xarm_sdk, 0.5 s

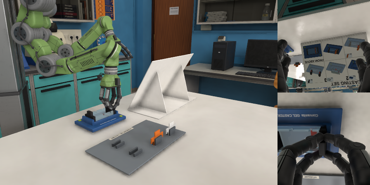R 347 -359 961, -6 -5 -100, 85 52 -7, 0, tips 20 -6 145, 18 7 145, -18 6 145, -18 -10 146. L 481 20 1131, 24 -48 -84, 93 35 7, 126, tips 18 74 147, 18 -74 147, -18 -74 147, -18 74 147. Base. Camera 179 -1302 1297, 30 91 -28, 95 -31 0
right.set_servo_cartesian([347.0, -359.3, 961.4, -175.7, 0.6, 121.4])
right.set_gripper_position(0)
right.move_thumb(19.5, -6.5, 145.3)
right.move_index(18.4, 6.5, 144.8)
right.move_middle(-18.4, 5.8, 145.1)
right.move_ring(-18.4, -10.1, 145.7)
left.set_servo_cartesian([481.4, 19.8, 1130.6, 175.5, 32.1, 108.3])
left.set_gripper_position(850)
left.move_thumb(18.4, 74.0, 146.6)
left.move_index(18.4, -74.1, 146.5)
left.move_middle(-18.4, -74.1, 146.5)
left.move_ring(-18.4, 74.1, 146.5)
base.move(0.0, 0.0, 0.0)

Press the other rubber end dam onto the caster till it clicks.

right.set_servo_cartesian([346.0, -357.2, 946.7, -175.7, 0.4, 121.5])
right.move_thumb(18.5, 15.6, 132.3)
right.move_index(18.4, -24.3, 124.1)
right.move_middle(-18.4, -25.0, 124.2)
right.move_ring(-18.4, 22.1, 124.7)
left.set_servo_cartesian([482.1, 19.3, 1130.5, 175.6, 32.0, 108.3])
base.move(0.1, 0.0, 0.0)
